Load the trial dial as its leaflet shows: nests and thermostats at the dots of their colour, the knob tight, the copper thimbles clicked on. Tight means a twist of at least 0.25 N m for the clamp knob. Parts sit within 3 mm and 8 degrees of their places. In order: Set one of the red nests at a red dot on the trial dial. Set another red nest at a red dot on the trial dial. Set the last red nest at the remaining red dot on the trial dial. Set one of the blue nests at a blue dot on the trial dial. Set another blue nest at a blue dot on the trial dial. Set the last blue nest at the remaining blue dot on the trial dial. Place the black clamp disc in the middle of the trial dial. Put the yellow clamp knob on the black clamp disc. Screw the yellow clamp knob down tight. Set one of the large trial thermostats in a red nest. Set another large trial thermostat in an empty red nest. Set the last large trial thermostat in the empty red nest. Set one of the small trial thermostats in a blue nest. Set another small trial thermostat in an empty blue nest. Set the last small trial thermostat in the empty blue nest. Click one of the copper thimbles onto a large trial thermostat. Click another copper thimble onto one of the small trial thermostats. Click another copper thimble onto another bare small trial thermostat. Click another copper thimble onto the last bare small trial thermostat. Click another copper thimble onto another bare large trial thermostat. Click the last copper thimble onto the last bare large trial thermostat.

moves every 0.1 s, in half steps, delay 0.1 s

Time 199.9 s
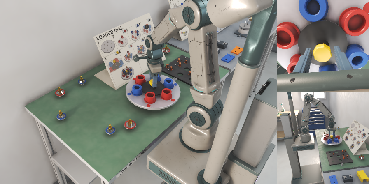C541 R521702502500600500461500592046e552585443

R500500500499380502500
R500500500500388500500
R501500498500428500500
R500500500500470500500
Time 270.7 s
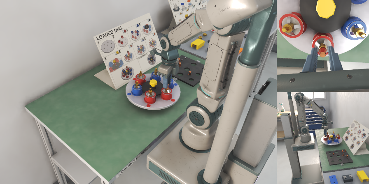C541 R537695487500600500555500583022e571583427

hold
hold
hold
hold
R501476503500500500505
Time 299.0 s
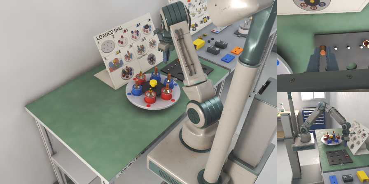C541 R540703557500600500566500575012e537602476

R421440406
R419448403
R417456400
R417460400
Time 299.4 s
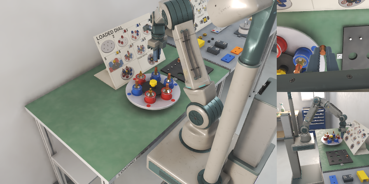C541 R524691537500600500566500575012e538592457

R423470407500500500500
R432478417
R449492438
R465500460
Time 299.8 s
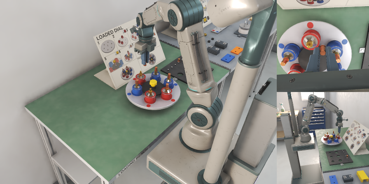C541 R508685519500600501566499575012e541588446

R484506482
R494502493
hold
hold
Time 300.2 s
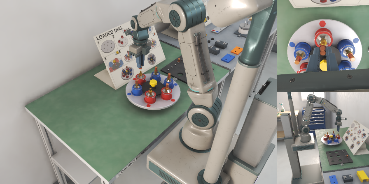C541 R505686515500600500566500575012e541588445

hold
R501504503
R503508503
R504510502
R504510502
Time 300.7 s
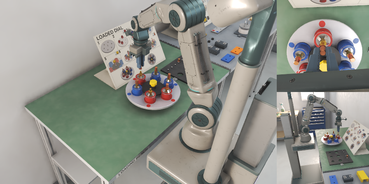C541 R506687516500600500566500575012e541588446

R502512501
R500512500
R500512500
R500510500
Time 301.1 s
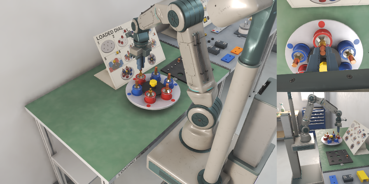C541 R506689516500600500566500575012e540588446

R500510500
R500510500
R500510500
R500512500
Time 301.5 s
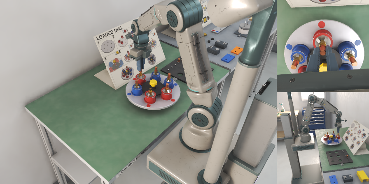C541 R506692516500600500566500575012e539589447

R500510500
R500510500
R500510500
R500512500
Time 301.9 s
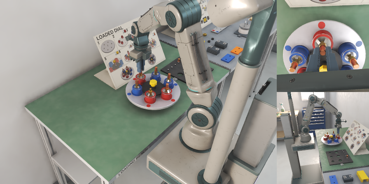C541 R506694516500600500566500575012e538589448

R500512500
R500516500
hold
hold
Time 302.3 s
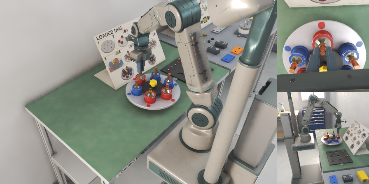C541 R506694516500600501566500575012e538589448

R500510500498500499510
R500506500
hold
R500498500
hold
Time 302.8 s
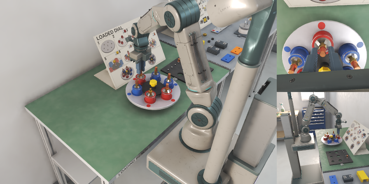C541 R506695516500600500566500575022e538590448

hold
hold
hold
R503474503500500500505
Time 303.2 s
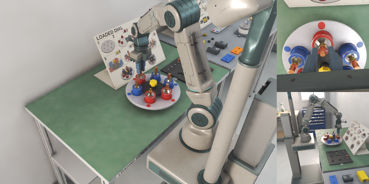C541 R506695516500600500566500575022e538590448

R509448510
R530432535
R556438562e514500508
R576462586e500510530
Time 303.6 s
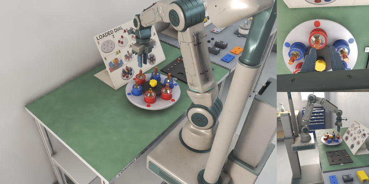C541 R512683523500600500566500575027e542588448

R586492593e489518550
R588516598
R588530598
R585538595
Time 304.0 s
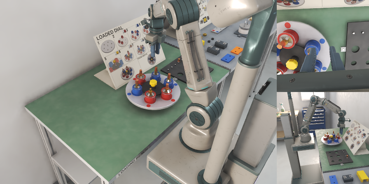C541 R529684542500600499566500575027e539593461

R584542592
R584548592
R584552592
R580556590
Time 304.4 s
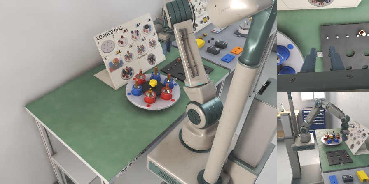C541 R547694561500600499566500575027e540603479

R577558587
R570558579e522566580
R560554568
R542544547
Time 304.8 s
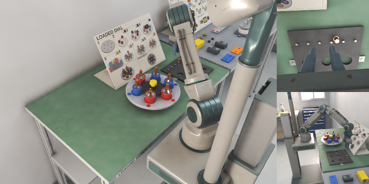C541 R562705577500600499566500575027e545616496

R526534529
R511518514
hold
hold
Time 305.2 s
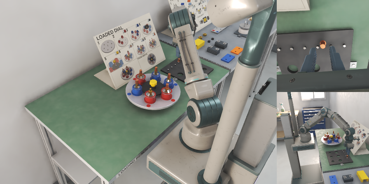C541 R566710581500600500566500575027e547621500

hold
hold
R501522498
R502542496
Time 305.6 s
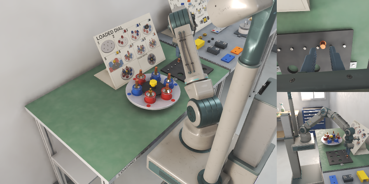C541 R566711580500600500566500575027e547621500

R501546498
R500534500500500500495
R500518500
hold
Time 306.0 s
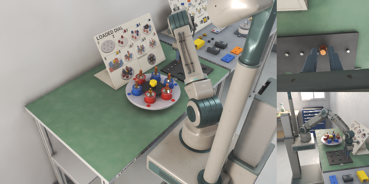C541 R566719580500600500566500575022e547624502

R500500500
R500500500500500500478
R500500500
hold
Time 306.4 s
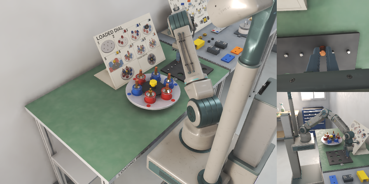C541 R566719580500600500566500575012e547624502

hold
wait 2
R499474497
R494446489
R480422461
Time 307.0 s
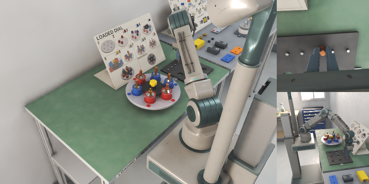C541 R565714580500600500566500575012e547621500

R466416428
R453422403500500500500e475414404
R447436387e477418394
R442452380e485424391
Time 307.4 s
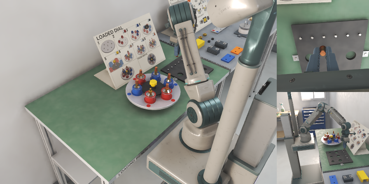C541 R557698562500600501566499575012e543604482

R441458377
R441464376
R440470373
R440474373
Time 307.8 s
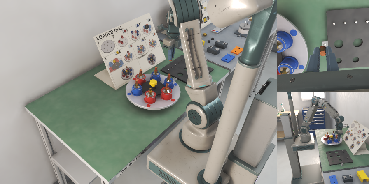C541 R544691537500600501566499575012e545591459

R440476373
R440480373
R440482373
R440486373
